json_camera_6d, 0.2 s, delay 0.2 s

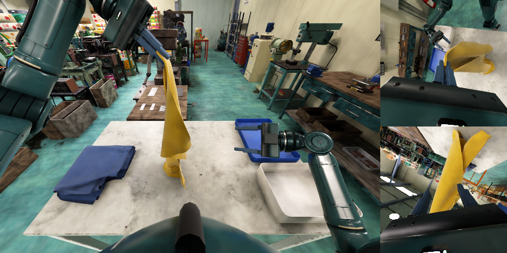R 175 44 461, -90 -1 44, -10 98 -18, 65. L -66 -171 310, 72 62 33, -70 58 42, 3. Base. Head 0 40. Camera 636, 0 -77 -64
{"right": {"position": [0.175, 0.044, 0.461], "rotation": [0.428, 0.205, 0.880, -0.103, 0.979, -0.178], "gripper": 0.065}, "left": {"position": [-0.066, -0.171, 0.310], "rotation": [-0.068, 0.531, -0.844, -0.695, 0.582, 0.422], "gripper": 0.003}, "base": [0.000, 0.000, 0.000], "head": [-0.001, 0.697]}

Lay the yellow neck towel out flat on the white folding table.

{"right": {"position": [0.146, 0.056, 0.452], "rotation": [0.217, 0.375, 0.901, -0.120, 0.927, -0.356], "gripper": 0.067}, "left": {"position": [-0.065, -0.171, 0.310], "rotation": [-0.069, 0.532, -0.844, -0.695, 0.581, 0.424], "gripper": 0.000}, "base": [0.000, 0.000, 0.000], "head": [0.001, 0.697]}
